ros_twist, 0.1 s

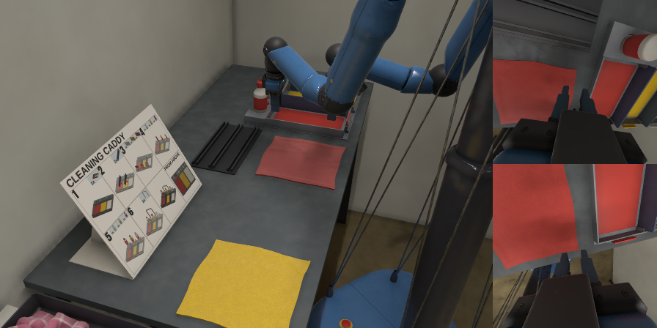R 398 42 967, 11 -13 -98, 65 -74 17, 24. L 548 170 967, 11 -14 -98, 65 -74 18, 24. Base. Camera -661 1008 1708, 71 -42 -56, -51 -86 0

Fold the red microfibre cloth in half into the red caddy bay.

right_twist: {linear: {x: 0.000, y: 0.000, z: 0.000}, angular: {x: 0.00, y: 0.00, z: 0.00}}
right_gripper: {position: 0.024}
left_twist: {linear: {x: 0.000, y: 0.000, z: 0.000}, angular: {x: 0.00, y: 0.00, z: 0.00}}
left_gripper: {position: 0.024}
cmd_vel: {linear: {x: -0.108, y: 0.123}, angular: {z: 0.00}}
